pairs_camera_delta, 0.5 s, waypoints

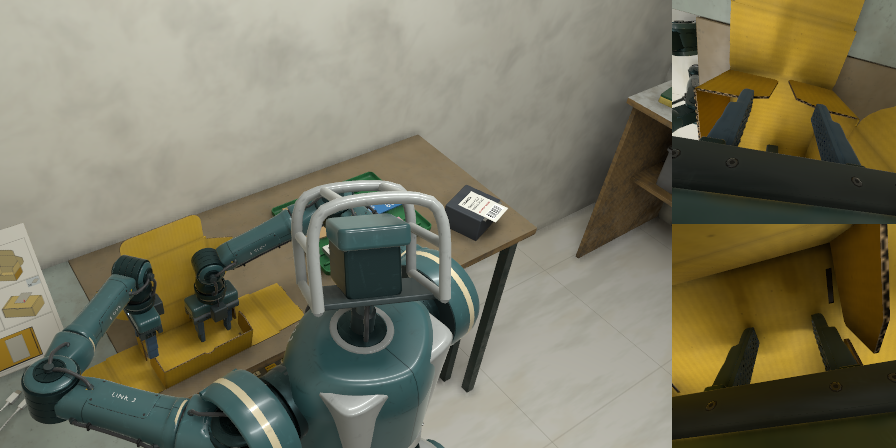R -281 245 1606, -5 75 66, 82 -35 46, 55. L -404 251 1482, -5 75 66, -56 -57 60, 60. Base. Camera 1274, 5 -75 -66

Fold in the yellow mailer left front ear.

R: position x=+12 y=-33 z=-25 rotation rx=-6.7 ry=-6.0 rz=+6.8 grip=-40 | L: position x=-3 y=+11 z=+12 rotation rx=+1.4 ry=-0.4 rz=+0.5 grip=-8 | base forward=+0 left=+0 turn_left=+0.0
